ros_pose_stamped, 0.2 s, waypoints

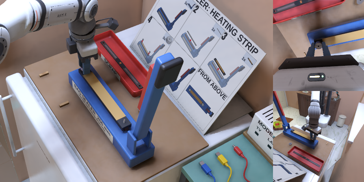R 614 193 101, 0 0 -100, -30 -95 0, 25. Base. Camera 73 -575 1077, 46 46 -76, 75 -66 6
pose: {position: {x: 0.6137, y: 0.1930, z: 0.1014}, orientation: {x: 0.988, y: -0.152, z: 0.001, w: 0.002}}
gripper: {position: 0.0247}
base: {forward: 0.0000, left: 0.0000, turn_left: 0.000}

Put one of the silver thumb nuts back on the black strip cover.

pose: {position: {x: 0.6139, y: 0.1930, z: 0.1002}, orientation: {x: 0.929, y: -0.370, z: 0.000, w: -0.001}}
gripper: {position: 0.0004}
base: {forward: 0.0001, left: 0.0000, turn_left: 0.000}
